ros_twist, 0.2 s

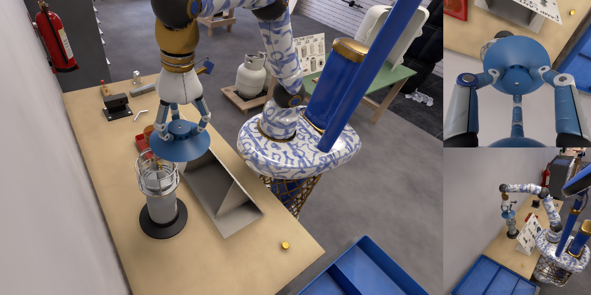R 504 161 478, 0 1 -100, 0 100 1, 48, tips 0 -32 146, 27 16 146, -29 17 146. Base. Camera 616 558 839, -35 -61 -71, -91 40 10

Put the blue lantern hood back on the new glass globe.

twist: {linear: {x: 0.106, y: -0.137, z: 0.024}, angular: {x: 0.00, y: 0.00, z: 0.00}}
gripper: {position: 0.033}
thumb: {thumb_x: 0.000, thumb_y: 0.000, thumb_z: 0.000}
index: {index_x: 0.000, index_y: 0.000, index_z: 0.000}
middle: {middle_x: 0.000, middle_y: 0.000, middle_z: 0.000}
cmd_vel: {linear: {x: 0.000, y: 0.000}, angular: {z: 0.00}}
